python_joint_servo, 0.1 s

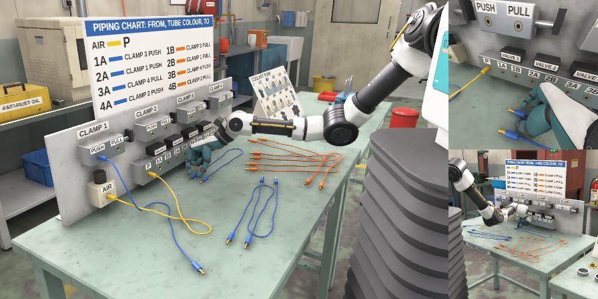R joints 22 25 70 36 -47 26, 585 -393 18, 24 44 -86, 88 -48 0, 13, tips 15 27 124, 15 67 125, 7 44 74, -10 40 66, -21 39 60. Torso joints 389. Base. Camera 486 638 528, 0 -92 -38, -100 0 1
arm.servo_j([0.377, 0.436, 1.219, 0.632, -0.829, 0.452])
arm.gripper.move(0.013)
arm.move_thumb(0.015, 0.027, 0.124)
arm.move_index(0.015, 0.067, 0.125)
arm.move_middle(0.007, 0.044, 0.074)
arm.move_ring(-0.010, 0.040, 0.066)
arm.move_little(-0.021, 0.039, 0.060)
torso.move(0.389)
base.move(0.000, 0.000, 0.000)

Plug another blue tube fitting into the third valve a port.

arm.servo_j([0.380, 0.432, 1.204, 0.634, -0.818, 0.443])
arm.move_index(0.015, 0.067, 0.126)
